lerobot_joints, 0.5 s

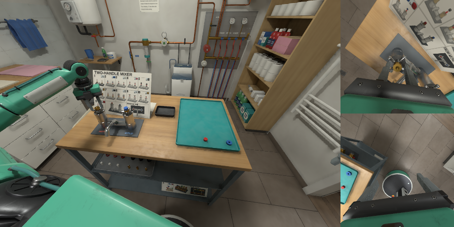R joints 103 82 -82 122 -77 106 -103, 420 -421 1042, 0 0 -100, -57 -82 0, 110. L joints 39 86 -26 99 89 -102 58, 468 596 977, 0 0 -100, 73 -68 0, 38. Torso joints 563. Base. Camera 133 30 1363, 71 26 -65, 35 -94 0
{"right_j1.pos": 102.5, "right_j2.pos": 82.3, "right_j3.pos": -81.6, "right_j4.pos": 122.3, "right_j5.pos": -77.2, "right_j6.pos": 106.2, "right_j7.pos": -103.3, "right_grip.pos": 100, "left_j1.pos": 38.5, "left_j2.pos": 86.1, "left_j3.pos": -26.2, "left_j4.pos": 99.5, "left_j5.pos": 89.0, "left_j6.pos": -102.3, "left_j7.pos": 58.4, "left_grip.pos": 35, "t1.pos": 563.1, "forward.pos": 0.0, "left.pos": 0.0, "turn_left.pos": 0.0}

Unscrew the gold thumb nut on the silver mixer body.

{"right_j1.pos": 102.5, "right_j2.pos": 82.3, "right_j3.pos": -81.6, "right_j4.pos": 122.3, "right_j5.pos": -77.2, "right_j6.pos": 106.2, "right_j7.pos": -103.3, "right_grip.pos": 100, "left_j1.pos": 38.2, "left_j2.pos": 85.9, "left_j3.pos": -25.7, "left_j4.pos": 99.5, "left_j5.pos": 88.7, "left_j6.pos": -102.8, "left_j7.pos": -2.7, "left_grip.pos": 35, "t1.pos": 563.1, "forward.pos": -0.1, "left.pos": 0.0, "turn_left.pos": 0.0}
